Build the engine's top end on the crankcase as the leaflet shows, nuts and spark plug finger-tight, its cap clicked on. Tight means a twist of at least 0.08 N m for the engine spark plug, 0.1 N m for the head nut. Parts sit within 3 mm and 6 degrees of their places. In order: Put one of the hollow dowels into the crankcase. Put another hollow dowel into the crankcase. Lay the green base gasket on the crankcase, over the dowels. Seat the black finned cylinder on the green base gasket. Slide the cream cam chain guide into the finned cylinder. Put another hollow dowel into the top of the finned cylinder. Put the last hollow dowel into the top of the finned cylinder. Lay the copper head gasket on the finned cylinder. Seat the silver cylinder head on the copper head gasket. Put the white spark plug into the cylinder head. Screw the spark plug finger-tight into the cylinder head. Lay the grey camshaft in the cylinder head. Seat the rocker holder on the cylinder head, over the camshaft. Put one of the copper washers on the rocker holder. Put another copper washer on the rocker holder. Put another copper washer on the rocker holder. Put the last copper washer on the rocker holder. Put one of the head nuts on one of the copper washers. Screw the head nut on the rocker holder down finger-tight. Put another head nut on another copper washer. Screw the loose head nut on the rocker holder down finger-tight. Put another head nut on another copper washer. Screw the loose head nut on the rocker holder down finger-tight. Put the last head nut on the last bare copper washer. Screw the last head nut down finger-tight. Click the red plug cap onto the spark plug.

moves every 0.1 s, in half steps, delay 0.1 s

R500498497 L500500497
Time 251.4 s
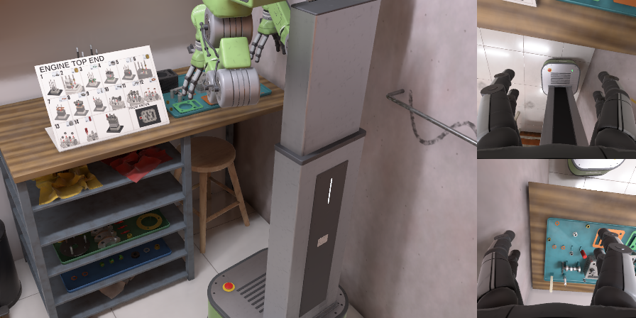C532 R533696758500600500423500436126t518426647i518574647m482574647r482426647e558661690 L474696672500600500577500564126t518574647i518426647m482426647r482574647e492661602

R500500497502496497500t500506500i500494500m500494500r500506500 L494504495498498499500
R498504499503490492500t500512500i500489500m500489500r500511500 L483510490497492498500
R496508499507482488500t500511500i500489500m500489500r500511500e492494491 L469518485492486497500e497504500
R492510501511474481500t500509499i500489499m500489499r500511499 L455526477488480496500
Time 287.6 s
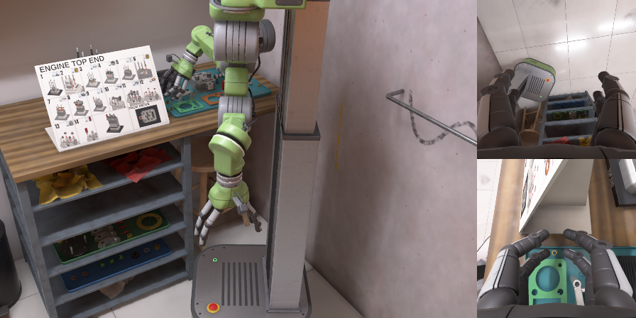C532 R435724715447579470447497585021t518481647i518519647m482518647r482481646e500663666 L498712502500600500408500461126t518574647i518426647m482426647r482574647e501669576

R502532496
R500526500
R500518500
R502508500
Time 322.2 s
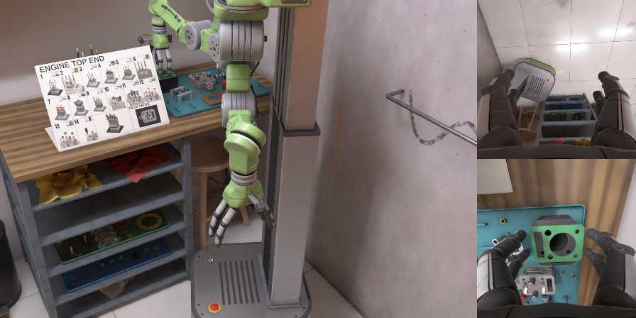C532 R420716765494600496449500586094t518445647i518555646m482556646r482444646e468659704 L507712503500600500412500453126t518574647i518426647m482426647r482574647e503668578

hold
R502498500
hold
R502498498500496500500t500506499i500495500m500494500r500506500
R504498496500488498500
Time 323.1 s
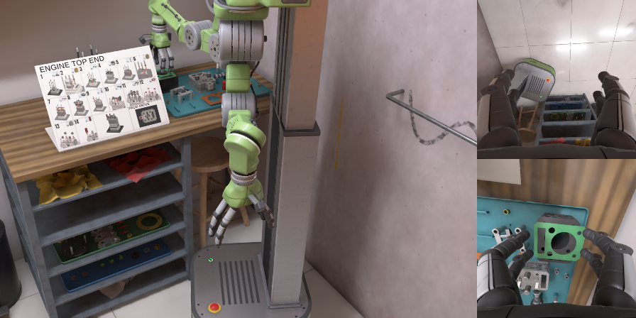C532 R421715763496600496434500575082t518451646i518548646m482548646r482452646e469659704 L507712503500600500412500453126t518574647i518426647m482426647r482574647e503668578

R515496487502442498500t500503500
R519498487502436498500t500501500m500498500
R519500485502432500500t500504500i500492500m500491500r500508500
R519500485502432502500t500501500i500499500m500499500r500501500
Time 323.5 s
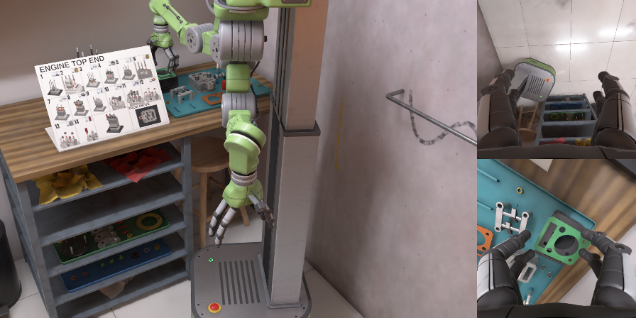C532 R424714761498600497408499540078t518452646i518546646m482546646r482454646e470661701 L507712503500600500412500453126t518574647i518426647m482426647r482574647e503668578

R521498485502432500500t500504500i500495500m500495500r500505500
R519496485504432500500t500501500i500503500m500504500r500497500
R517494483504434500500i500503500e511522485 Le500498500
R517494483502438498500t500499500
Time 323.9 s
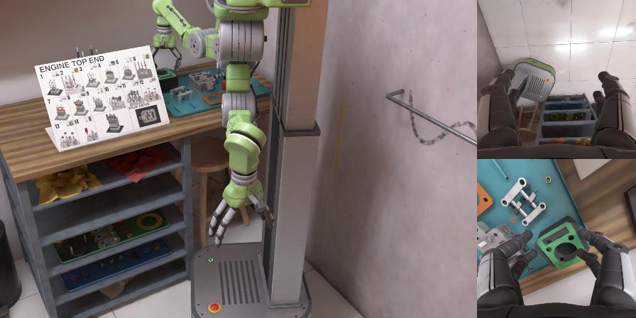C532 R428714758498600498400498490072t518455646i518543646m482543646r482457646e473664698 L507712503500600500412500453126t518574647i518426647m482426647r482574647e503668578

R515494487502444498500
R510496491502454498500
R508504492500466498500
R506510494500478498500
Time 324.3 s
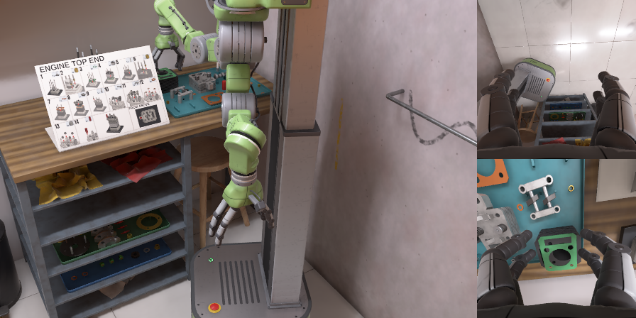C532 R431713755500600500411500454075t518455646i518545646m482545646r482455646e475668695 L507712503500600500412500453126t518574647i518426647m482426647r482574647e503668578

R504514496500488500500
R502514498
R502510498
R502504498
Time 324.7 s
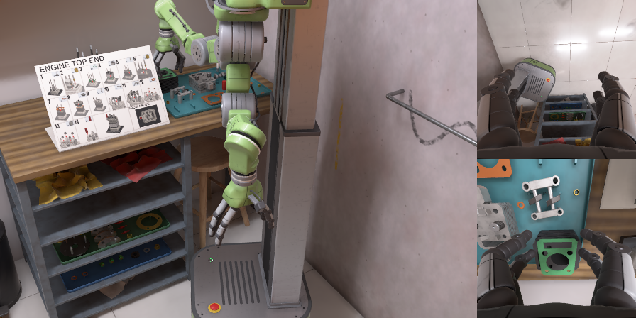C532 R431716755500600500415500447075t518455646i518545646m482545646r482455646e475670694 L507712503500600500412500453126t518574647i518426647m482426647r482574647e503668578

hold
hold
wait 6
R500508498e500494498
R500516498500500498500
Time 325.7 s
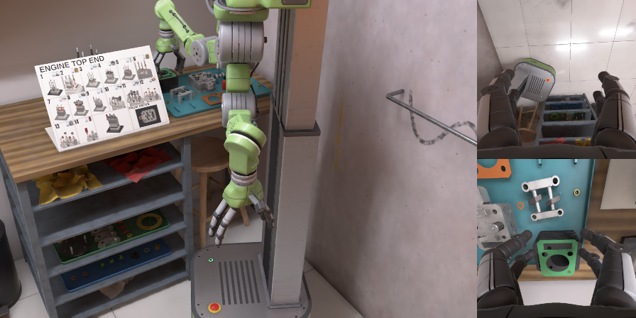C532 R431716755500600500415500447075t518455646i518545646m482545646r482455646e476670694 L507712503500600500412500453126t518574647i518426647m482426647r482574647e503668578

R500518498
R500516498
R500512498
R502508498
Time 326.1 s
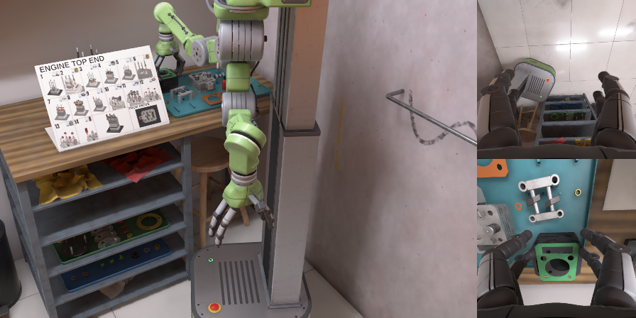C532 R431720755501600499415500447075t518455646i518545646m482545646r482455646e476670694 L507712503500600500412500453126t518574647i518426647m482426647r482574647e503667578

R500504500
hold
Rm500500501
hold
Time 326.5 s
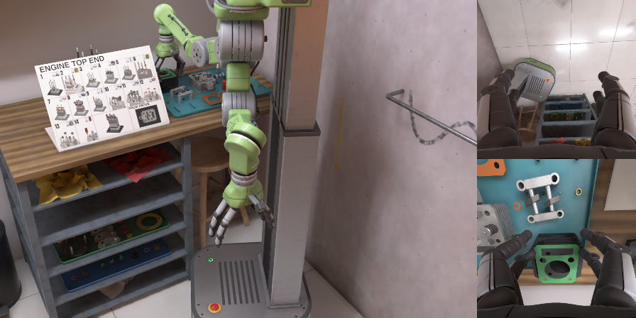C532 R431721755501600500415500447075t518455646i518545646m482545646r482455646e476671694 L507712503500600500412500453126t518574647i518426647m482426647r482574647e503667578

Rt500503500i500497500m500496501r500503500
Rt500509500i500491500m500491500r500509500
Rt500512500i500488500m500488500r500512500
Rt500510500i500489500m500488500r500510500
Rt500501500i500497500m500497500r500504500
Rt500502500i500494499m500490499r500510499
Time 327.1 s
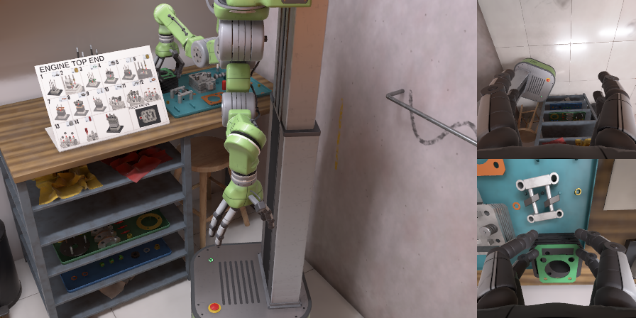C532 R431721755500600500415500447054t518465646i518535646m482541647r482461647e476671694 L507712503500600500412500453126t518574647i518426647m482426647r482574647e503667578

Rt500506499i500489498m500483498r500517498
Ri500488497m500482497r500518497
Ri500492498
Rt500502499
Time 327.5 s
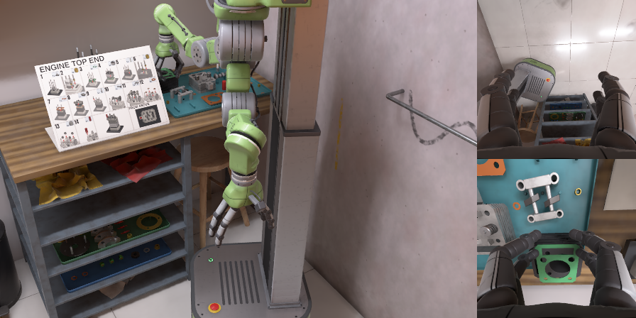C532 R431721755500600500415500447039t518470646i518526645m482541647r482461647e476671694 L507712503500600500412500453126t518574647i518426647m482426647r482574647e503667578

Ri500500501
Rt500499500i500501501m500484498r500517497
R502500498i500502501r500516498
R502494498i500501500r500516497
R502488500
R500478500t500501500i500499500m500483498r500517497
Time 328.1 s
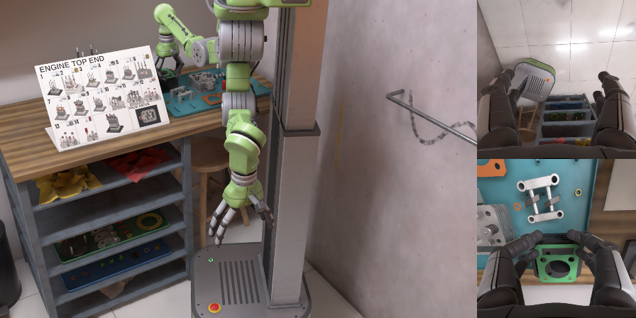C532 R431721755501600500415500447037t518471645i518524645m482541647r482461647e476671694 L507712503500600500411500453126t518574647i518426647m482426647r482574647e503667578

R502476500r500518497
R502484498
hold
Rt500499500i500501500m500484498r500516498
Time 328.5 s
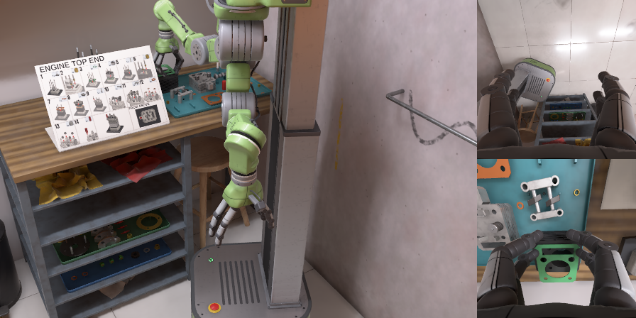C532 R431717755501600500415501447035t518472645i518523645m482541647r482461647e475669694 L507712503500600500411500453126t518574647i518426647m482426647r482574647e503667578

Rt500498500i500502500m500485498r500515498
Ri500503500m500486498r500514498
Ri500502500m500485498r500515498
R498496500500496502500t500501500i500498500m500482498r500517497
R492490500500488502500t500502500i500497499m500482497
R482484501500478502500r500518497
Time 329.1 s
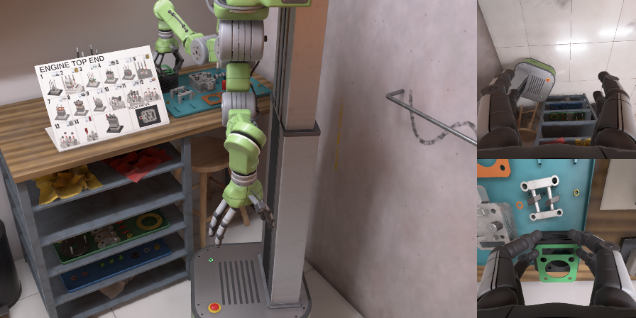C532 R431717755500600499416500445038t518471645i518525645m482541647r482461647e475669694 L507712503500600500412500453126t518574647i518426647m482426647r482574647e503667578

R474478501500470504500
R466472500500458506500r500517497
R458466502502448506500t500499500i500501501m500483498
R450460503502440508500i500502501m500484498r500516497
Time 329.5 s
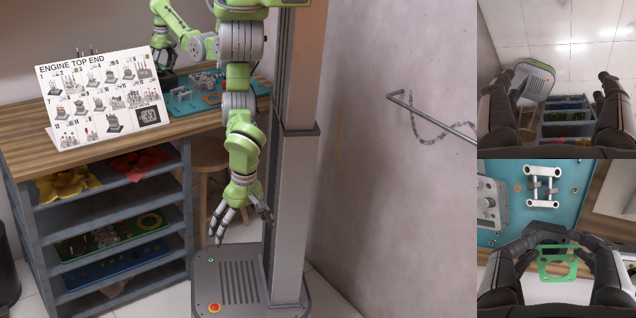C532 R425713755498600499430498429035t518472645i518523644m482541647r482461647e473667696 L507712503500600500412500453126t518574647i518426647m482426647r482574647e503667578

R444456505502436508500t500498500i500503501m500485498r500515498
R442454507501432510500t500499500i500501500
R442454507499430510500t500501500i500499500m500483498r500517497
R444456505499432510500i500498499m500482497
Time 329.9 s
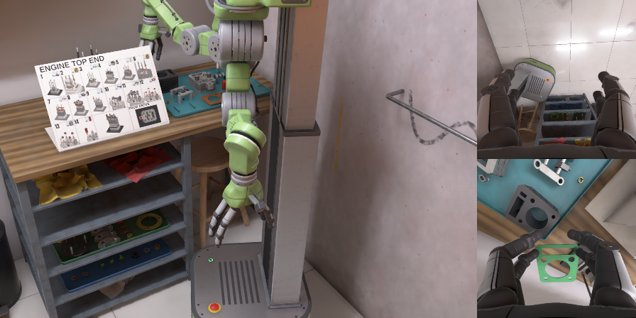C532 R412703756492600497476496403038t518471645i518525645m482541647r482461647e466663701 L507712503500600500411500453126t518574647i518426647m482426647r482574647e503667578

R448456503501432510500r500518497
R452458500501432512500
R452456498501432512500m500483497r500517497
R454456498503438510500t500499500i500501500r500516497e469460518 Le500502500
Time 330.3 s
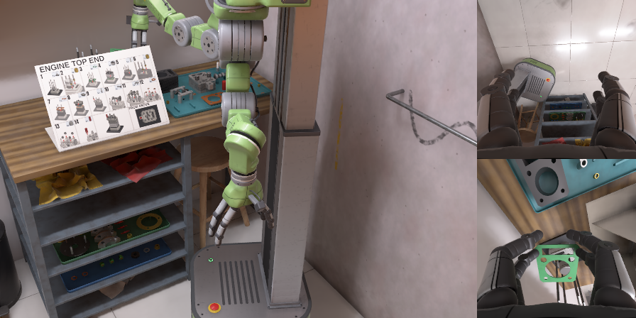C532 R400694757488599492527496404035t518472645i518523644m482541647r482461647e458657707 L507712504500600500412500453126t518574647i518426647m482426647r482574647e503667578

R452456500504446508500i500502501m500484498e467458520
R452462504504460506500r500515497e465466522
R453468512502480504500i500501500r500516497e465468522
R455472516t500501500i500499500m500483497r500517497
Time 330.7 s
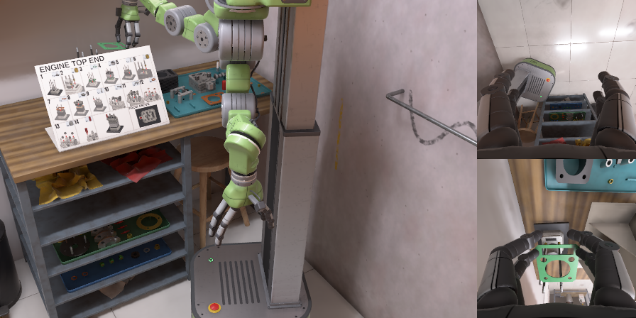C532 R389686758487598489559499419037t518471645i518524645m482541647r482461647e451649712 L507712503500600500411500453126t518574647i518426647m482426647r482574647e503668578

R457478518502500502500m500482497r500518497
R459484518502500502500
R463492516i500499500
R467496514m500483497r500517497
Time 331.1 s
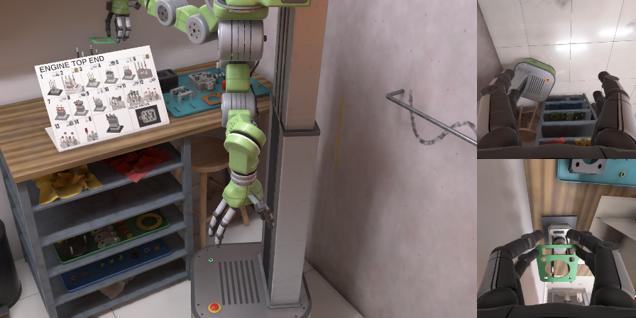C532 R380682762486598489560499420036t518472645i518523645m482541647r482461647e443642717 L507712504500600500411500453126t518574647i518426647m482426647r482574647e503668578

R473498511t500499500i500501500m500484497r500516497
R484498507t500498500i500502500m500485498r500515498
R494498502i500503500r500514498
Rt500499500i500501500m500484498r500516497
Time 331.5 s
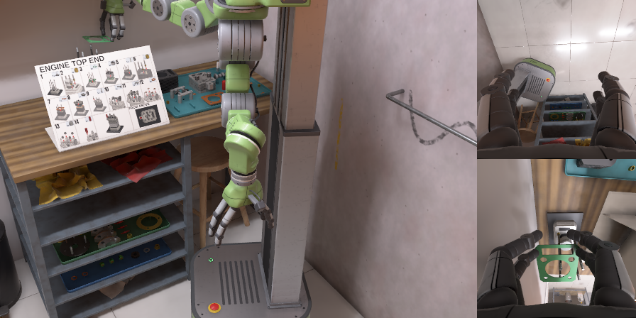C532 R374682764486598489560499420038t518471645i518524645m482541647r482461647e439638720 L507712504500600500411500453126t518574647i518426647m482426647r482574647e503668578

Rt500501500i500498500m500483497r500517497
Rt500502500m500482497r500518497
hold
hold
Rm500483497r500517497
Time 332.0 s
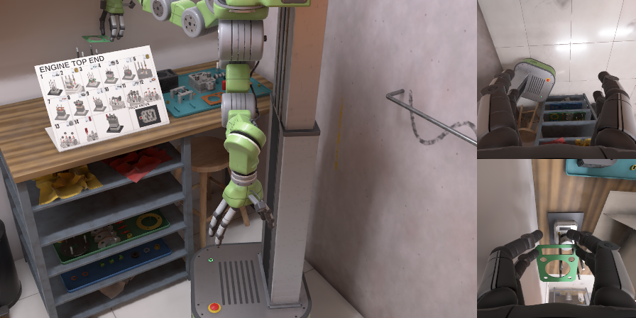C532 R374682764486598489560500420036t518472645i518523645m482541647r482461647e439638720 L507712503500600500412500453126t518574647i518426647m482426647r482574647e503668578

Rt500499500i500502500m500484498r500516497
Rt500498500i500503500m500485498r500515497
Rt500497500m500486498r500514498
Rt500499500i500501500m500485498r500515498
R500498494t500501500i500498500m500483497r500517497
R495498482t500502500m500482497
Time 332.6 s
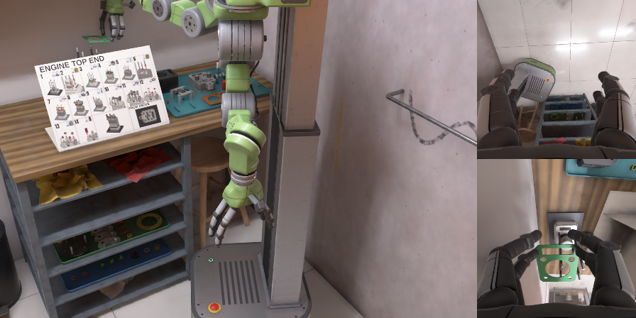C532 R374682764486598489560500420040t518470645i518525645m482541647r482461647e439638720 L507712504500600500412500453126t518574647i518426647m482426647r482574647e503668578

R492498466r500518497
R486498451500502502500
R487500445
R488498451498500502500m500483497r500517497
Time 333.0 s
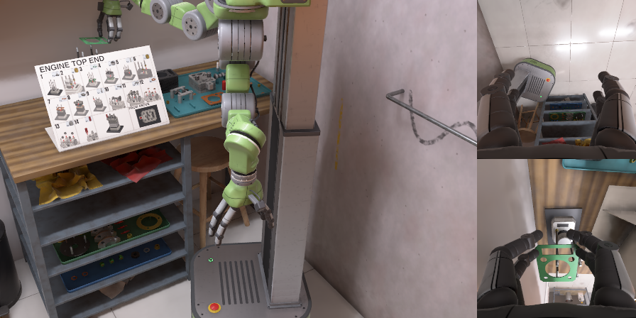C532 R372683758485598489559500419036t518472645i518523644m482541647r482461647e439640716 L507712504500600500412500453126t518574647i518426647m482426647r482574647e503668578

R490498463i500501500
R493500474t500499500m500484498r500516497
R497504482
R499504488
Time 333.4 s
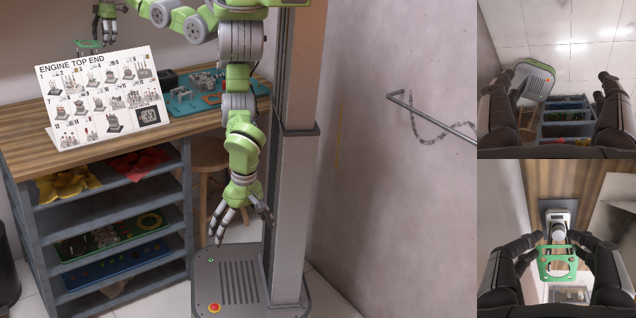C532 R370683750484598489559500419036t518472645i518524645m482541647r482461647e438642712 L507712503500600500411500453126t518574647i518426647m482426647r482574647e503668578

R500504492t500501500i500499500m500483497r500517497
R502506496m500482497
R502506498502500496500r500518497
R502506498506500492500
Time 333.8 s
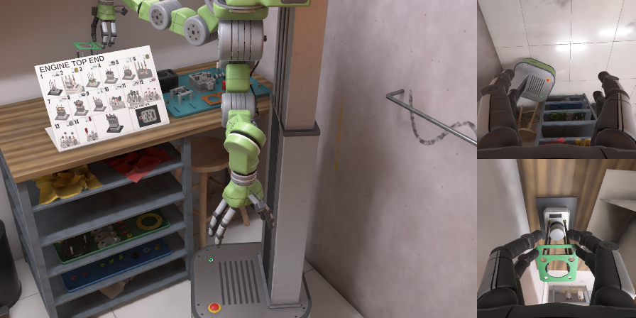C532 R369684748484598489559500419036t518472645i518524645m482541647r482461647e438643711 L507712503500600500411500453126t518574647i518426647m482426647r482574647e503668578

R500504496508500490500t500499500m500483498r500517497
R500504496506500492500i500501500m500484498r500516497
R502502498504500494500t500498500i500502500m500485498r500515498
Rt500499500m500484498
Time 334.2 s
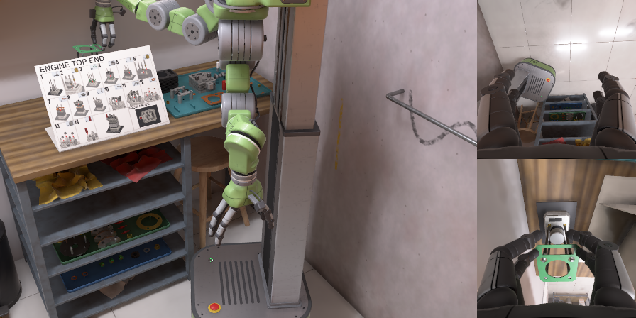C532 R369686748490599493559500419036t518471645i518523644m482541647r482461647e436643710 L507712503500600500412500453126t518574647i518426647m482426647r482574647e503668578

Rt500501500i500499500m500483497r500517497
R502496498502500500500m500482497
Rr500518497
R502498498
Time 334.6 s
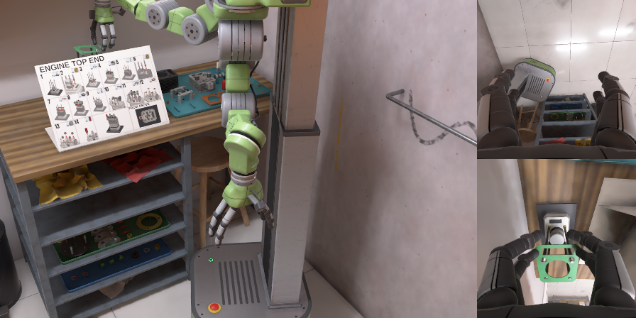C532 R369686748492599494559500419036t518471645i518524644m482541647r482461647e436643709 L507712504500600500411500453126t518574647i518426647m482426647r482574647e503668578

Rm500483497r500517497
Rt500499500i500501500m500484498r500516497
Ri500502500
Rm500485498r500515497
Ri500501500m500484498r500516497
R502504498t500501500i500499500m500482497r500518497
R502518498498500502500i500498500
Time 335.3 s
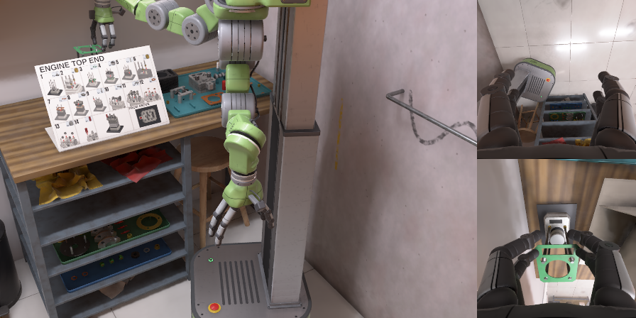C532 R369686748492600494559500419038t518471645i518525645m482541647r482461647e436643709 L507712504500600500412500453126t518574647i518426647m482426647r482574647e503668578

R502536498496500504500
R504554498496500508500
R504566500496500510500i500501500m500483497r500517497
R504574498494502510500t500499500m500484498r500516497
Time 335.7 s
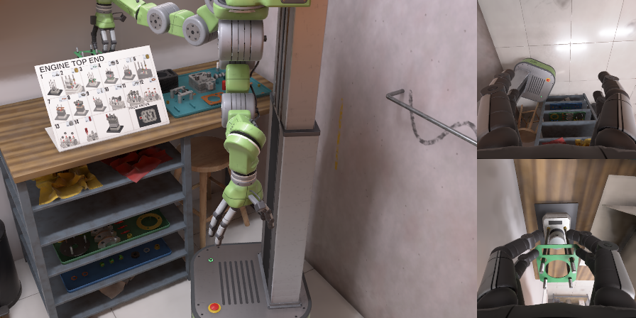C532 R369694748489599492559500419035t518472645i518523644m482541647r482461647e437647709 L507712503500600500411500453126t518574647i518426647m482426647r482574647e503668578

R502572498494500510500i500502500m500485498r500515498
R504566500496500508500t500498500i500502500
R502552500498500506500t500500499i500499500m500483497r500516497
R502540498498500504500t500501500r500517497
